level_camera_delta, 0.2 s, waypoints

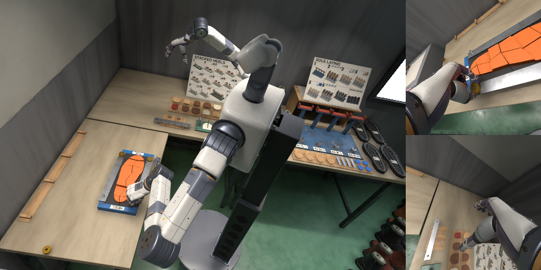R -38 634 1244, 0 100 0, -90 0 44, 96, tips 15 -12 123, 21 106 124, 4 106 125, -13 107 122, -28 104 102. L -135 1012 612, 0 100 0, 99 0 14, 6, tips 2 -32 124, 27 -61 126, 7 -45 70, -10 -42 62, -22 -41 56. Camera 1066, 11 68 73, 99 -16 0

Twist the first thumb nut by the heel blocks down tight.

R500500500 L500501500500500500494t499493499i501507498m500500499r500500500l500500499
